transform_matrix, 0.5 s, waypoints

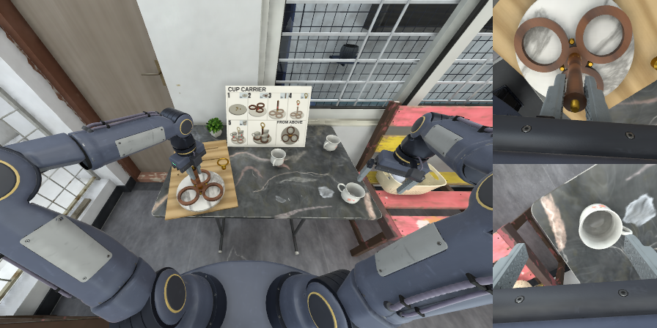R 372 -455 436, 0 0 -100, 42 91 0, 110. L 435 190 414, 0 0 -100, 83 -56 0, 20. Base. Head 0 48. Camera 51 -1 896, 67 0 -75, 0 -100 0
right matrix: -0.909 0.416 -0.002 0.372 0.416 0.909 0.001 -0.455 0.002 0.000 -1.000 0.436; gripper: 0.110
left matrix: 0.556 0.831 0.001 0.435 0.831 -0.556 0.000 0.190 0.001 0.001 -1.000 0.414; gripper: 0.020
base: 0.000 0.000 0.000
head: -0.002 0.839

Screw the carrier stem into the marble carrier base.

right matrix: -0.909 0.416 -0.002 0.372 0.416 0.909 0.000 -0.454 0.002 -0.001 -1.000 0.436
left matrix: 0.934 0.358 0.000 0.435 0.358 -0.934 0.000 0.191 0.000 0.000 -1.000 0.415; gripper: 0.000
base: 0.000 0.001 0.000
head: 0.001 0.839
